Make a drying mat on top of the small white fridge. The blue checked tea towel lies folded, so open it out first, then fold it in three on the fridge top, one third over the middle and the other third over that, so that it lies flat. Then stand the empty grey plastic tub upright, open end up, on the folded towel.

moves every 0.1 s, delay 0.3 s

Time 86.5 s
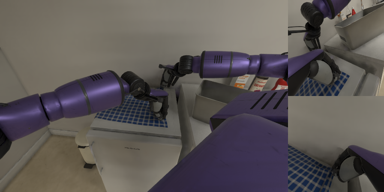C535 R538630476475595520513482598000t526578714i536599719m507597718r478595713l451599691e660548364 L526638395519598493446505416000t526423716i538406719m507410717r478408713l452404691e403559290 E462534

L503495500497491495500
L503496500497491495500
L504497500497491495500
L505498500498490495500e498518499
L505499500498490495500e497527498
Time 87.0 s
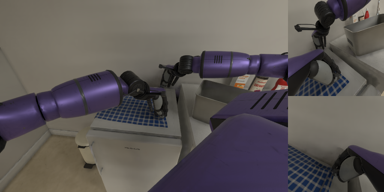C535 R538630476475595520513482598000t526578714i536599719m507597718r478595713l451599691e660548364 L528635395530595491461504408000t526423716i538406719m507410717r478408713l452404691e401558290 E462534

Re485478512 L504500499498491495500
L503499499499492495500
L503499498499493496500
L503501498499495497500
L503500500499496498500
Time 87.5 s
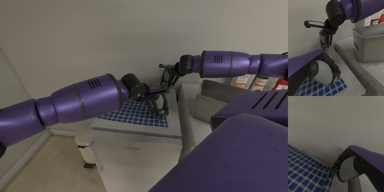C535 R538629476475595520513482598000t526578714i536599719m507597718r478595713l451599691e660548364 L530634396541591494480503402000t526423716i538406719m507410717r478408713l452404691e400563289 E462534

hold
hold
hold
hold
hold
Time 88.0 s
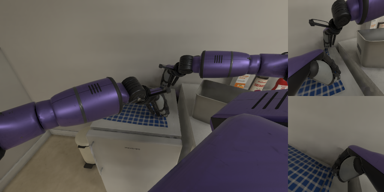C535 R538629476475595520513482598000t526578714i536599719m507597718r478595713l451599691e660547364 L532634397545589496488502401000t526423716i538406719m507410717r478408713l452404691e398565289 E462534

hold
Lt503479492i498511496m500505497
Lt501502501i499488504m501513486r501506495l501502499
Lt500535507i497458506m503523456r504525470l509516488
Lt494580504i494432502m503516431r505530433l516533457
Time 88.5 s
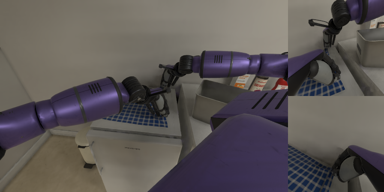C535 R538629476475595520513482598000t526578714i536599719m507597718r478595713l451599691e660547364 L532634397545589496487502401000t526423716i538406719m507410717r478408713l452404691e399564289 E462534

Lt494573501i493437496m502499436r503511422l511526430
Lt502550494i492459492m501493467r500495448l501506437
Lt504525494i495481494l498494464
Lm500499495r500499495
Lm500498496r500500497l500499496
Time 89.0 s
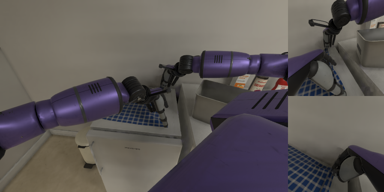C535 R538629476475595520513482598000t526578714i536599719m507597718r478595713l451599691e660547364 L531634397545589496488502401103t524505720i529326720m511425635r484433624l465436618e399564289 E462534

Li500493498r500499497
hold
Lr499499498
Lr499499498
Lr500499498
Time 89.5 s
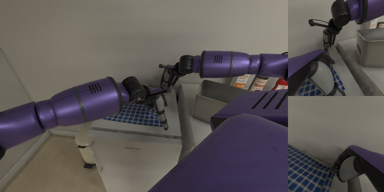C535 R538629476475595520513482598000t526578714i536599719m507597718r478595713l451599691e660547364 L532634397545589496487502401121t526519716i526320718m511424630r483431618l463432605e399564289 E462534

Lr500499499
hold
hold
hold
hold
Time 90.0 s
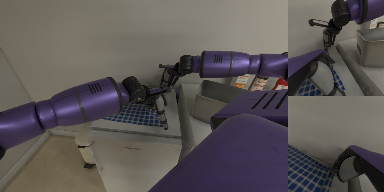C535 R538629476475595520513482598000t526578714i536599719m507597718r478595713l451599691e660547364 L532634397545589496487502401121t526519716i526319718m511424630r483430616l463432605e399564289 E462534

hold
hold
hold
hold
hold
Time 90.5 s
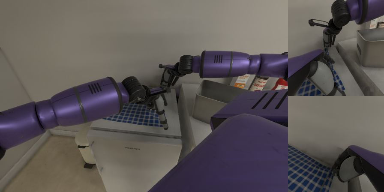C535 R538629476475595520513482598000t526578714i536599719m507597718r478595713l451599691e660547364 L532634397545589496487502401121t526519716i526319718m511424630r483430616l463432605e399564289 E462534

hold
hold
hold
hold
hold
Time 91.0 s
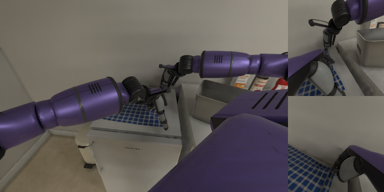C535 R538629476475595520513482598000t526578714i536599719m507597718r478595713l451599691e660547364 L532634397545589496487502401121t526519716i526319718m511424630r483430616l463432605e399564289 E462534

hold
hold
hold
hold
hold
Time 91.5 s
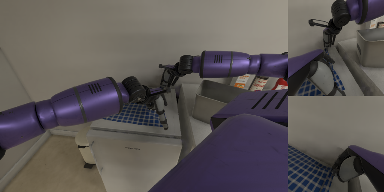C535 R538629476475595520513482598000t526578714i536599719m507597718r478595713l451599691e660547364 L532634397545589496487502401121t526519716i526319718m511424630r483430616l463432605e399564289 E462534

hold
hold
hold
hold
hold
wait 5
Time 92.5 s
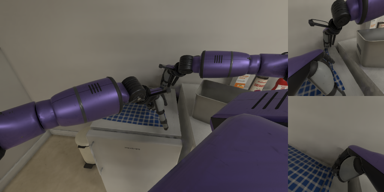C535 R538629476475595520513482598000t526578714i536599719m507597718r478595713l451599691e660547364 L532634397545589496487502401121t526519716i526319718m511424630r483430616l463432605e399564289 E462534

hold
hold
hold
hold
hold
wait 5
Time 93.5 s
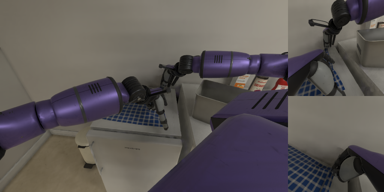C535 R538629476475595520513482598000t526578714i536599719m507597718r478595713l451599691e660547364 L532634397545589496487502401121t526519716i526319718m511424630r483430616l463432605e399564289 E462534

hold
hold
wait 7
L500500498t500497501i500501500
L499501498500497500500t500484502i500509502
L499503498500494500500t500482502i500513501
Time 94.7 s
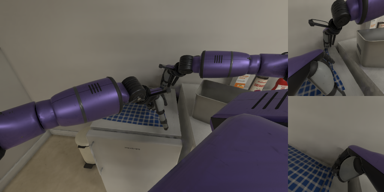C535 R538629476475595520513482598000t526578714i536599719m507597718r478595713l451599691e660547364 L532634397545589496487502401121t526519716i526319718m511424630r483430616l463432605e399564289 E462534

L499504498500494500500t500486500i500508499
L500504498500496500500t500489500i500504498
L500505499499498500500t500488500i500509499
L501505499t500487500i500512500
L501505499t500489500i500512500
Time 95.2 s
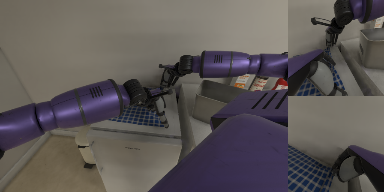C535 R538629476475595520513482598000t526578714i536599719m507597718r478595713l451599691e660547364 L531635397546589500495502400092t526497718i527335719m511424630r483430616l463432605e398565289 E462534

L501505498t500490500i500513500
L500505498t500491500i500512500
L501505498t500491500i500512500
L501505498t500491500i500512500e501516498
L501504498t500491500i500512500e501520498
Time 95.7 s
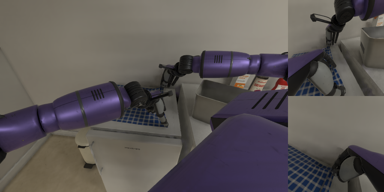C535 R538629476475595520513482598000t526578714i536599719m507597718r478595713l451599691e660547364 L531638397546589499496501400065t526480718i527354719m511424630r483430616l463432605e399566289 E462534

L500502499t500491500i500505500
L500501499t500498500i500505500
Lt500497500
Lt500501500i500501500
L501499498t500491499i500507499m500500497r500499497l500499498
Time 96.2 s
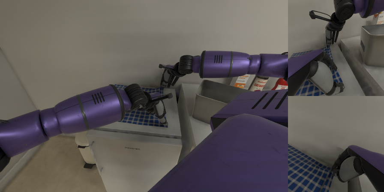C535 R538629476475595520513482598000t526578714i536599719m507597718r478595713l451599691e660547364 L531640397546589499496501400043t526466718i527370719m511424630r483430616l463432605e399571288 E462534

Lt500496500i500501500m499500500r500499499l500500499
L501501498t500499500m500500501l500500501
L500502498i499498500r500500501
L500504498i499500500
L500504499l501500500
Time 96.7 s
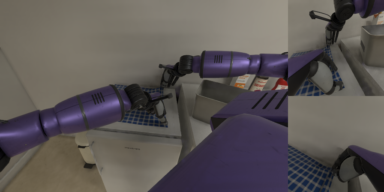C535 R538629476475595520513482598000t526578714i536599719m507597718r478595713l451599691e660547364 L531641397546589499496501400037t527462718i527374719m511424629r483429615l463432604e399571288 E462534

L501504499
L501504498
L501505498
L500505498
L500505499e500512498
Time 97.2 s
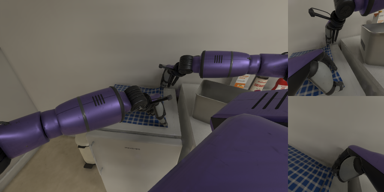C535 R538629476475595520513482598000t526578714i536599719m507597718r478595713l451599691e660547364 L531643397546589499496501400038t527463718i526373719m511424630r483430615l463432604e399572288 E462534

R501498498 L500499499e500504499
hold
hold
hold
hold
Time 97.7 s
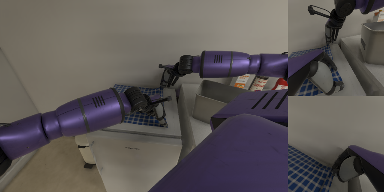C535 R537629476475595521513482598000t526578714i536599719m507597718r478595713l451599691e660547364 L531644397546589499496501400038t527463718i526373719m511424630r483430615l463432604e399573288 E462534

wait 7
L500501498
L500502498
L500503499
hold
Lt498500500
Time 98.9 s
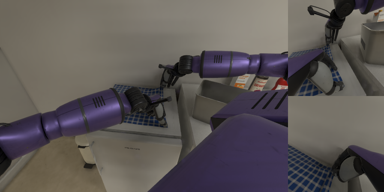C535 R537629476475595520513482598000t526578714i536599719m507597718r478595713l451599691e660547365 L531644397546589499496501400038t527463717i526373719m511424630r483430615l463432604e399573288 E462534

L501502498t498498500i500502500
hold
Lt498495500
Lt499488499i501509499m500500496r500500497l500500497
Lt500482497i502515497m500501494r500500495l501500495
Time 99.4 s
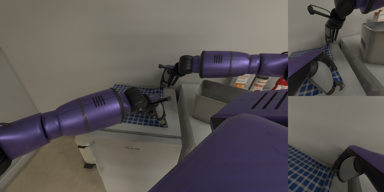C535 R537629476475595520513482598000t526578714i536599719m507597718r478595713l451599691e660547365 L531645397546589499496501400037t528462718i526374719m511424630r483430615l463432604e399573288 E462534

L501501499i501512498m500501494r500500495l501499495
L501501499t499494499i500504499m500500494r500500495l501499496
Lt498513502i498491502m500500504r500500504l500500503
L501501499t498513503i498493502m500500504r500500504l500502504
Lt498513503m499500504l500501504
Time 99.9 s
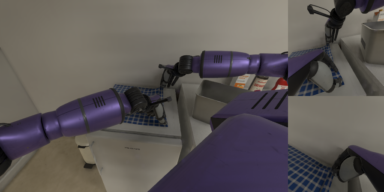C535 R537630476475595520513482598000t526578714i536599719m507597718r478595713l451599691e660547365 L531645396546589499496501400012t528445715i528388717m511425623r483430610l463431599e399573288 E462534

Lt499503501m499499504r499500502l500500502
Lt499492499i501509498m500499500r499499499l501499499
Lt500485497i502516497m500500495r500500495l501499496
Lt500484497r500500495
L500501499501499500500t499486496i501512497m500500494r500499495l501499496
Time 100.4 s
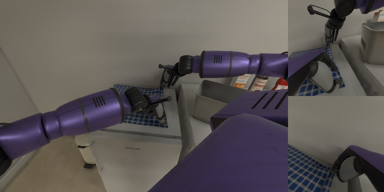C535 R537629476475595520513482598000t526578714i536599719m507597718r478595713l451599691e660547365 L531645397546589499496501400023t528452717i527382719m511424628r482430614l463432603e399573288 E462534

Lt498513503i498490503m500498506r500500504l500500503
R501498498 L501499498500501500500t498519504m500499509r500500504l500501503
L502499498t498518504
Lt497511502r500500503l501500503
Lt497508502l501500503
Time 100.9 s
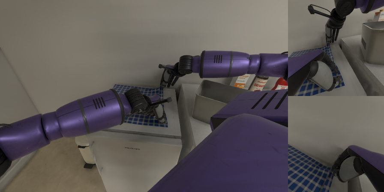C535 R537629476475595520513482598000t526578714i536599719m507597718r478595713l451599691e660547365 L531645397546589500497502400009t528442715i527389718m511424625r483430611l463431601e399574288 E462534

hold
Lt497506501
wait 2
Lt497505501
hold
L500500498t496505501
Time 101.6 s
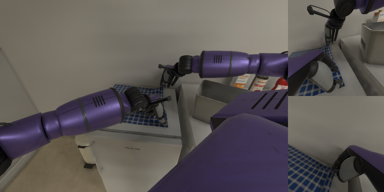C535 R537630476475595520513482598000t526578714i536599719m507597718r478595713l451599691e660547365 L531644397546589499496501400023t527453718i527383720m511424629r483430615l463431605e399573288 E462534

L500498498500499501500
L501496498t496504500
L502496500t498506500i500496500
L501496502499500500500t501504499i500494500
L500497504497500500500t503499499i500497500
L500497504497500500500t502505499i499491499
L501498503i499492500
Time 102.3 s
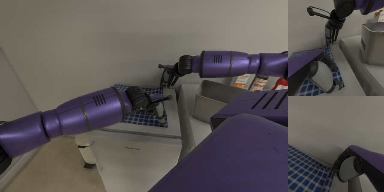C535 R537629476475595520513482598000t526578714i536599719m507597718r478595713l451599691e660547365 L531643397545589498497500400033t524461718i527380720m511424630r483430615l463431605e400572289 E462534

L501499501
Lt501501500
L500501499
hold
hold
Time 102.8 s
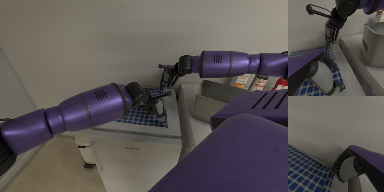C535 R537630476475595520513482598000t526578714i536599719m507597718r478595713l451599691e660547365 L531643399545589495496497400042t526466717i526371720m511424630r483430615l463431605e402571289 E462534

L501499498
hold
hold
hold
hold
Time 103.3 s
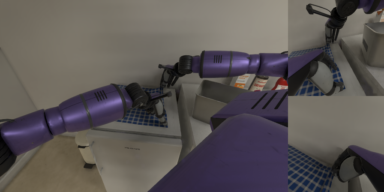C535 R537630476475595520513482598000t526578714i536599719m507597718r478595713l451599691e660547365 L531643399545589496497497400042t527465718i526371720m511424630r483430615l463431605e402571289 E462534

L500501499
L500502500499500500500
L500504500
L500503500
R501498498 L500499498i500499500
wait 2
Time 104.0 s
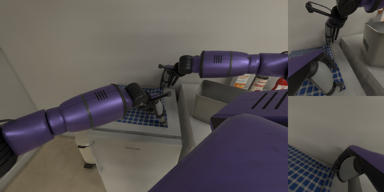C535 R537629476475595520513482598000t526578714i536599719m507597718r478595713l451599691e660547365 L531644400546589495497497400041t527465718i526372720m511424630r483430615l463431605e402572289 E462534

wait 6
L501500498
hold
L501501499
L501502499
hold
Lt500498500i500501500
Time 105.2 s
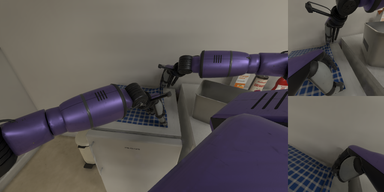C535 R537629476475595520513482598000t526578714i536599719m507597718r478595713l451599691e660546365 L531644399546589495497497400042t527465717i526371720m511424630r483430615l463431605e402571289 E462534

L501501498
L501501497t499497500i499501500
L501501496t500495500i500502500l500500499
L501502496t500497500i500502500l501500500
L500502496t500496500l501500500
L500501496498501501500t500494499i500506499m500500498r500500498l500500498
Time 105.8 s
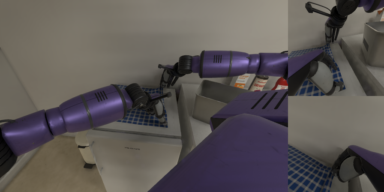C535 R537629476475595520513482598000t526578714i536599719m507597718r478595713l451599691e659546365 L531644399546589496497497400040t527463717i526371719m511424630r483430615l463431605e402572289 E462534

L501501496t501488498i501512498m500500495r500500495l500500496
L501502496t501483497i501518497m500501494r500500495l501499495
Lt501481496i502518496m500500494r500500495l501499496
L500500497t500486497i501514497m500500494r500499495l501499496
L500499496t500497500i500503500m500500495r500499495l501499496
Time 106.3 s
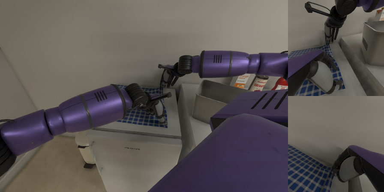C535 R537629476475595520513482598000t526578714i536599719m507597718r478595713l451599691e660546365 L531645398545589495496496400027t527454717i527377719m511424627r483430613l463431602e402571289 E462534

L501500496t498517504i497486504m499500510r499500508l500501507
L501501497t499518504i498488504m499500506r499501505l500501504
L501502497t499510503i498491503m500499508r500500507l500501506
L500503497499500500500t500499501i499495501
L500503497t500492499i499500500m500499501r500499500l501500500
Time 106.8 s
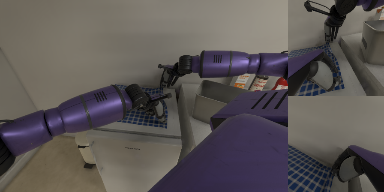C535 R537629476475595520513482598000t526578714i536599719m507597718r478595713l451599691e660546365 L531645397545589494496496400013t526446716i528388717m511425625r483430612l463431601e401571289 E462534

L500503497t501488498i500506499m500500495r500500495l501499496
L500502496t501484496i501512497m500501494r500500495l501499496
Lt502482495i502517496m500500494r500500495l501499496
L500500496499501500500t501483495i502516495m500500494r500499495l501499496
Lt501491498i501509498m500500495r500499495l501499496
